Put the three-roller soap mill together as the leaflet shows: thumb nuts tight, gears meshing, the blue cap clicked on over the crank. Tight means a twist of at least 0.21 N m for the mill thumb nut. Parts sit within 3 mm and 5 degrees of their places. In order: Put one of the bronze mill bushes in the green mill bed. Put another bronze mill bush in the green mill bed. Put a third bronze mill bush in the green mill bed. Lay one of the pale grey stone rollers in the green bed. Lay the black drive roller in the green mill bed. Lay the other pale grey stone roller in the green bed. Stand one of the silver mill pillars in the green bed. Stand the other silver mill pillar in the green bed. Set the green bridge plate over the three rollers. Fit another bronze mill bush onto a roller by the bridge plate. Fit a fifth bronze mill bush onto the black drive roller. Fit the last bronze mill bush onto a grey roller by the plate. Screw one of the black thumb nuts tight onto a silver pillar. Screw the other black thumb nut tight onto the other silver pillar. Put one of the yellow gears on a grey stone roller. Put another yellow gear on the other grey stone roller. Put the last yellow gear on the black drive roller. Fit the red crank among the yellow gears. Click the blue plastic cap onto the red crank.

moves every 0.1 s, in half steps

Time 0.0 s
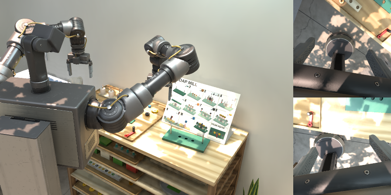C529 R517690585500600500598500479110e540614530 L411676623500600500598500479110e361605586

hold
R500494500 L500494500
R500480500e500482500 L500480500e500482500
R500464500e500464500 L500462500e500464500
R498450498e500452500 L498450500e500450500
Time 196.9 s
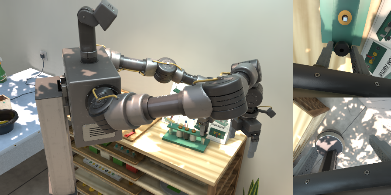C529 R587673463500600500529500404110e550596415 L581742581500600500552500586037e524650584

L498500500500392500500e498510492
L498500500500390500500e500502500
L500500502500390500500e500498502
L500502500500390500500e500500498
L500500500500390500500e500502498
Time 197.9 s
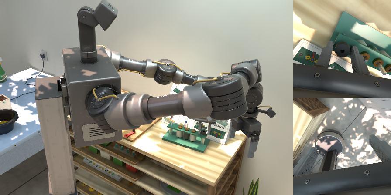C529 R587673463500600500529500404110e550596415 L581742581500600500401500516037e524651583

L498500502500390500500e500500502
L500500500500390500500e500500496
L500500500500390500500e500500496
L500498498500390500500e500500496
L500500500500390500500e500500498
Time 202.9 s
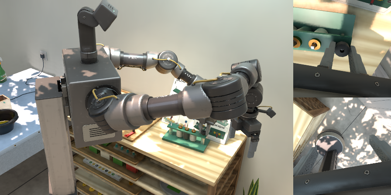C529 R587673463500600500529500404110e550597415 L581742581500600500582500442031e525640587

hold
hold
L498500500500492500500
L498500500500454500500
L500500500500414500500
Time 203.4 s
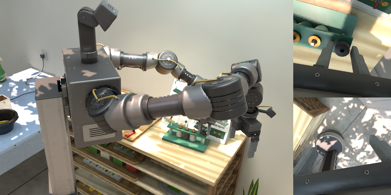C529 R587673463500600500529500404110e550597415 L581742580500600500592500461038e525641588

L500500500500392500500e494530498
L500498500500388500500
L498500502500388500500
L500500502500390500500
L500500502500390500500
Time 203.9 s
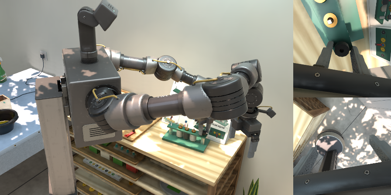C529 R587673463500600500529500404110e550596415 L581742581500600500583500555038e524648586

L498500498500388500500
L498500498500388500500
L498502500500388500500
L500500500502388500500e498502492
L500500500502390500500e500496498
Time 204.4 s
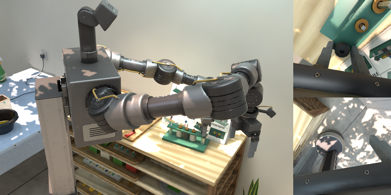C529 R587673463500600500529500404110e550596415 L581742581500600500498500600038e524651583

L500498500500390500500e500498500
L498500500500388500500e500500500
L500500502500386500500e500500500
L500498502500388500500e500500498
L500500500500388500500e500500498
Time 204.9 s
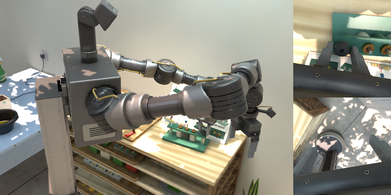C529 R587673463500600500529500404110e550596415 L581742581500600500415500553038e524651583

L500500500500388500500e500500498
L500500500500386500500e500500500
L500498500500386500500e500498502
L500500500500388500500e500500500
L500500500500388500500e500500498
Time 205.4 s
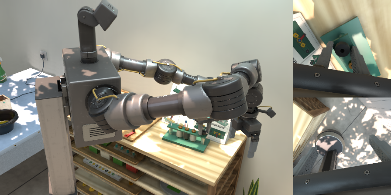C529 R587673463500600500529500404110e550596415 L581742581500600500410500457038e524651583

L498500500500388500500e500504496
L500500500500388500500e500502496
L500500500500388500500e500500498
L500498500500388500500e500498502
L498500502500388500500e500500504
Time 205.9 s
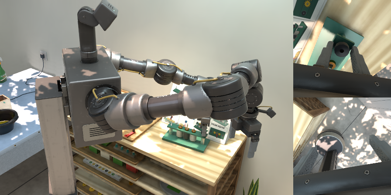C529 R587673463500600500529500404110e550596415 L581742581500600500487500401038e524651583

L498500502500390500500e500500502
L500500500500414500500e500496502
L500498500500442500500
L498500500500470500500
L498500500
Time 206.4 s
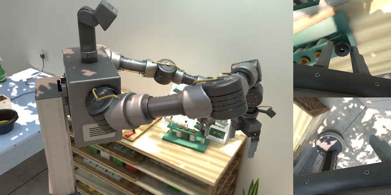C529 R587673463500600500529500404110e550596415 L581742581500600500542500409038e524651583

hold
L500500500500500500480
hold
hold
hold
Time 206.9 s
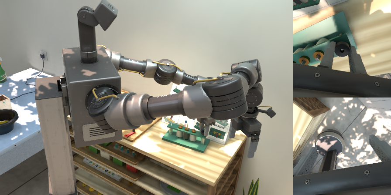C529 R587673463500600500529500404110e550596415 L581742581500600500543500410028e524651583

L500498502500508500500
L500498500500546500500
L500500500500586500500
L500500500500608500500
L500500500500612500500
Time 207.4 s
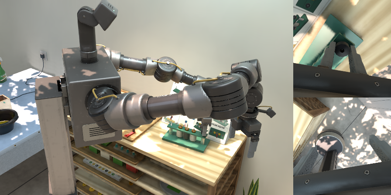C529 R587673463500600500529500404110e550596415 L581742581500600500484500401028e524649585

L500500500500612500500
L500500500500614500500
L500500500500612500500e502490504
L500500500500612500500e500500502
L500500500500612500500e500502500
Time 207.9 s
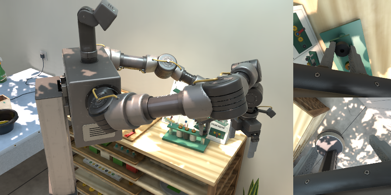C529 R587673463500600500529500404110e550596415 L581742581500600500408500461028e524646587

L500500500500612500500e500500500
L500500500500612500500e500500498
L500500500500614500500e500502498
L500500500500614500500e500502498
L500500498500612500500e500502498
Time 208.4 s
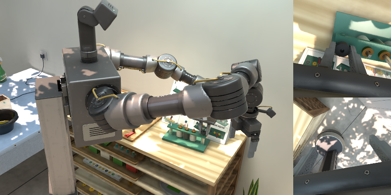C529 R587673463500600500529500404110e550596415 L581742581500600500418500557028e524646587

L500500498500612500500e500500498
L500500500500614500500e500500500
L500500500500614500500e500500500
L500500500500614500500e500500500
L500500500500612500500e500498500
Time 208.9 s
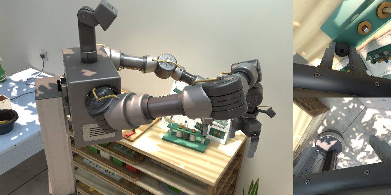C529 R587673463500600500529500404110e550596415 L581742581500600500504500600028e524646587

L500500500500612500500e500502498
L500500500500612500500e500500498
L500500502500612500500e500500500
L500500502500612500500e500500500
L498500502500612500500e500500502
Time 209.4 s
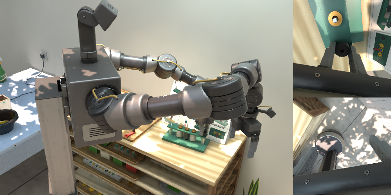C529 R587673463500600500529500404110e550596415 L581742581500600500586500551028e524646587

L500500502500614500500e498500500
L500500500500614500500
L500500500500612500500
L500500500500610500500
L500500500500588500500
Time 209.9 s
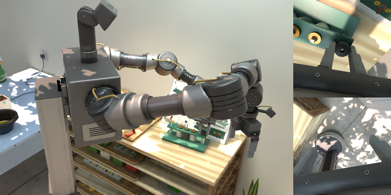C529 R587673463500600500529500404110e550596415 L581742581500600500590500456028e525642587

L500500500500560500500
L500500500500528500500
L500500500500510500500
hold
hold
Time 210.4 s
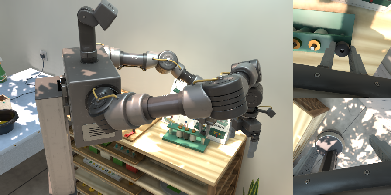C529 R587673463500600500529500404110e550596415 L581742581500600500580500440028e525640587

L500500500500500500514
L500500500500500500509
hold
hold
hold
L498500500
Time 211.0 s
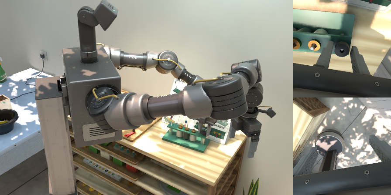C529 R587673463500600500529500404110e550596415 L581742581500600500580500440037e525640587

L498500500500492500500
L500500500500454500500
L500500500500414500500
L500500500500394500500
L500500500500388500500e496532496
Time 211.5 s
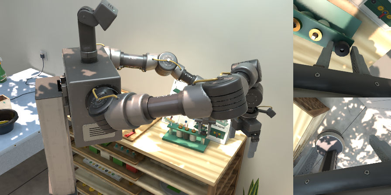C529 R587673463500600500529500404110e550596415 L581742580500600500599500486037e525643587

L500500500500388500500
L500500502500388500500
L502500502502388500500
L500500500500388500500
L498500498500388500500
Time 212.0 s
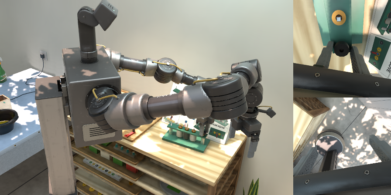C529 R587673463500600500529500404110e550596415 L582742580500600500565500576037e524650584

L498500502500388500500e501512488
L498500500500390500500e502506492
L500500500502390500500e500498498
L500500500500388500500e502498502
L500498500500388500500e500498502
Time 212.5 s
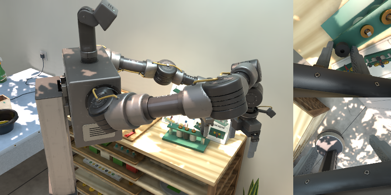C529 R587673463500600500529500404110e550596415 L581742580500600500472500596037e524652582

L500500502500388500500e500498502
L500500500500388500500e500500498
L500500500500386500500e500500498
L498500500500388500500e500502500
L500498500500388500500e500498502
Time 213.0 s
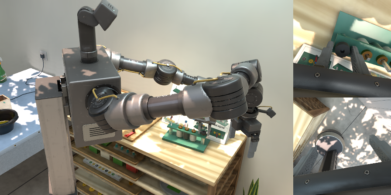C529 R587673463500600500529500404110e550596415 L581742581500600500404500528037e524652582

L498500502500388500500e500500504
L498500502500388500500e500500504
L498500502500388500500e500500502
L500498500500388500500e500498500
L500498500500388500500e500500500
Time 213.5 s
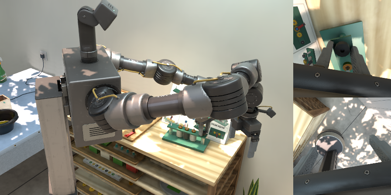C529 R587673463500600500529500404110e550596415 L581742581500600500424500435037e524651583

L500500500500388500500e500500500
L500500500500386500500e500500498
L500500500500388500500e500498498
L498500500500392500500
L498500500500412500500e500500500
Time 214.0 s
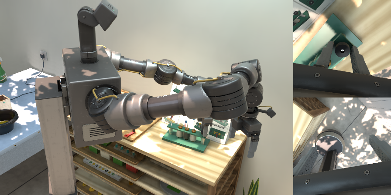C529 R587673463500600500529500404110e550596415 L581742581500600500513500401037e524652582

L498500498500440500500
L500498500500470500500
hold
hold
L500500500500502500481
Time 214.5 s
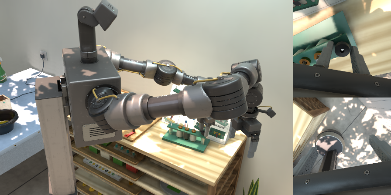C529 R587673463500600500529500404110e550596415 L581742581500600500540500408037e524652582

hold
hold
hold
L500500500500506500500
L500500500500542500500
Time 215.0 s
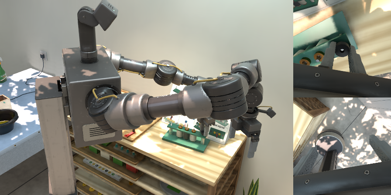C529 R587673463500600500529500404110e550596415 L581742581500600500538500407027e524652582

L500500500500584500500
L500500500500606500500
L500500500500610500500
L500500500500610500500
L500500500500610500500
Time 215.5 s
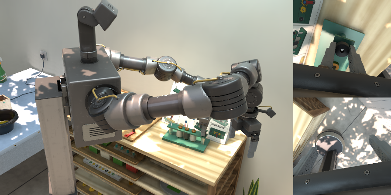C529 R587673463500600500529500404110e550596415 L581742581500600500454500411027e524647586

L500500500500610500500e502490506
L500502500500610500500
L500502500500610500500e500502500
L500502500500610500500e500504498
L500500500500610500500e500504500
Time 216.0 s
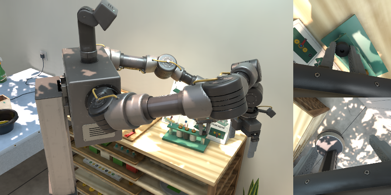C529 R587673463500600500529500404110e550596415 L581742581500600500401500489027e524646587

L500500500500610500500e502502500
L500500500500610500500e500504500
L500500500500610500500
L500500500500610500500e502500498
L500500500500610500500e500504498
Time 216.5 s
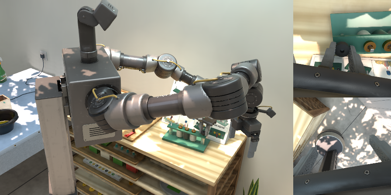C529 R587673463500600500529500404110e550596415 L581742581500600500436500577027e524646587

L500500500500610500500e502502498
L500500500500610500500e500500498
L500500500500610500500e500500498
L500500500502606500500e498500498
L500500500502580500500
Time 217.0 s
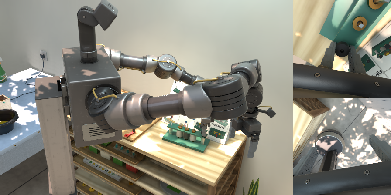C529 R587673463500600500529500404110e550596415 L581743581500600500526500597027e524646587

L500500500500552500500e500502498
L500498500500536500500
L500498500500532500500
L500498500500530500500e500502498
L500498500500530500500
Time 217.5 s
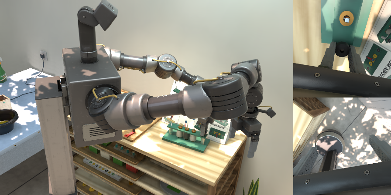C529 R587673463500600500529500404110e550596415 L581743581500600500559500581027e524646587

L500498500500530500500
L500498500500532500500
L500498500500532500500e500502498
L500498500500530500500
L500498500500524500500
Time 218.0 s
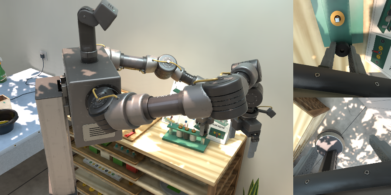C529 R587673463500600500529500404110e550596415 L581743581500600500578500563027e524646587

L500498500500518500500
L500498500500514500500
L500498500500512500500
L500500500500500500500
hold
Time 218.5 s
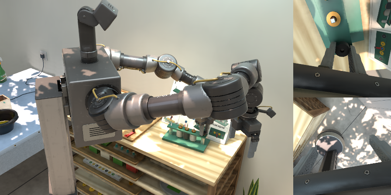C529 R587673463500600500529500404110e550596415 L581743580500600500583500555027e525646587

hold
hold
hold
L498500500500514500500
L498500500500528500500e500500502
L498500500500524500500
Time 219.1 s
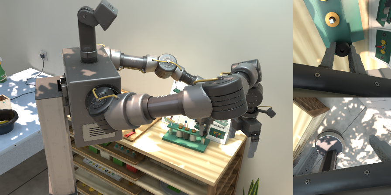C529 R587673463500600500529500404110e550596415 L581743580500600500587500549027e524645587

L498500500500512500500
hold
hold
L498500500500504500514
L498500500500504500513
hold
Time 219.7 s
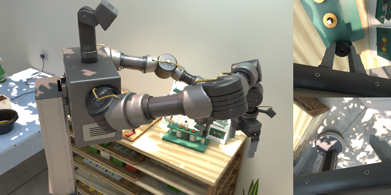C529 R587673463500600500529500404110e550596415 L581743581500600500589500545028e524645587

hold
hold
hold
L500490502
L500476502
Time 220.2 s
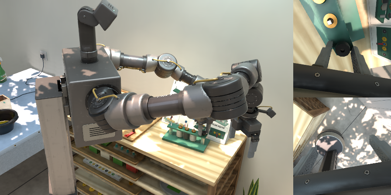C529 R587673463500600500529500404110e550596415 L581741581500600500590500544040e524645587

L494460506500492500500
L483450513500480500500
L460452530500468500504
L433466546500460500500
L415480559498458500500
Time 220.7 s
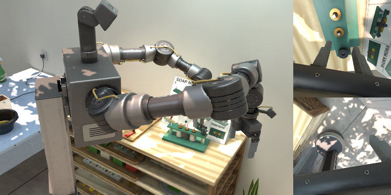C529 R587674463500600500529500404110e550596415 L572731587500600501577499564044e522635605

L406490567498458500500
L406496569498462502500
L412502565500464502500
L414504565500464502500
L412506567500466502500
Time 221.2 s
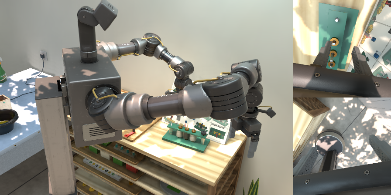C529 R587673463500600500529500404110e550596415 L549731605500600500551500586044e506633633

L412504567500466502500
L410504567500466502500
L408504567500468500500
L406502569500468500500
L406504569500468502500
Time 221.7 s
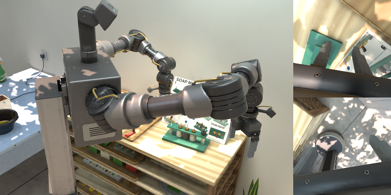C529 R587673463500600500529500404110e550596415 L526731622501600500524500597044e485634653

L406508569500468502500
L406512569500468502500
L410512569500470500500
L412512569500470500500e400500536
L410512567500468500500e398496530
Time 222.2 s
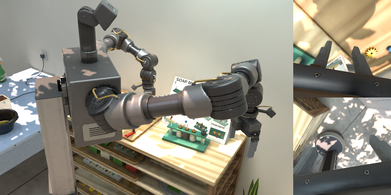C529 R587673463500600500529500404110e550596415 L502735640500600500496500600044e459635666

L412512565500468500500
L412512565500468500500
L412516565500470502500
L412518565500470500500
L412518565500468500500
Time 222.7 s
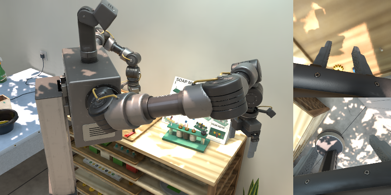C529 R587673463500600500529500404110e550596415 L480739657500600500469500595044e433636670

L412512567500468500500
L412510567500468500500
L412512565500468500500
L410514563500466500500
L412516563502466500500
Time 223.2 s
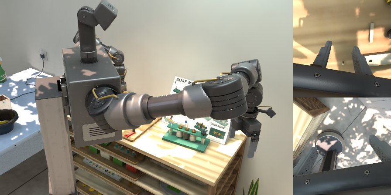C529 R587673463500600500529500404110e550596415 L457742674500600499442501582044e410635668

L412518563502464500500
L408520565500462502500
L412520563500462500500
L416522563500462500500e473502488
L431524554502462500500
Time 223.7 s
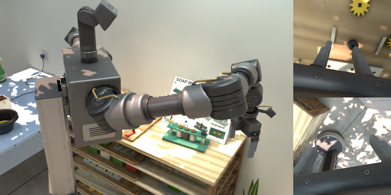C529 R587673463500600500529500404110e550596415 L435747690500600499419500558044e399635665

L452524539502462500500
L471522522502472500500
L487520509500486500500
L498516502
hold
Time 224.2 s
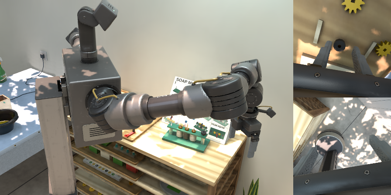C529 R587673463500600500529500404110e550596415 L430753695500600499410500544044e401636665

hold
hold
L504504502
L510512507
L512520509
L512524507
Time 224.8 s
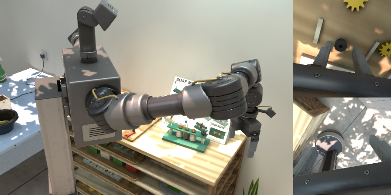C529 R587673463500600500529500404110e550596415 L431755696500600500410500544044e405637666

L506526504502500500500
L504524502
L500516500
L500510498
hold
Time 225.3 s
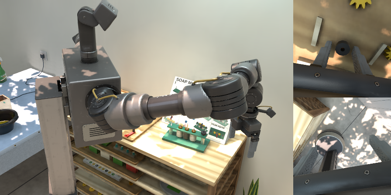C529 R587673463500600500529500404110e550596415 L432760696500600500410500544044e410639668

hold
hold
L500500500500500500474
hold
hold
hold
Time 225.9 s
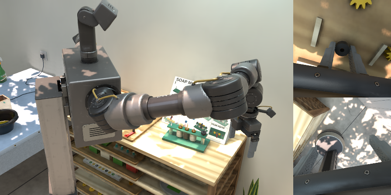C529 R587673463500600500529500404110e550596415 L432760696500600500410500544028e410639668

hold
hold
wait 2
L502486500500498500500
L504472498500494500500
L515460485500486500500
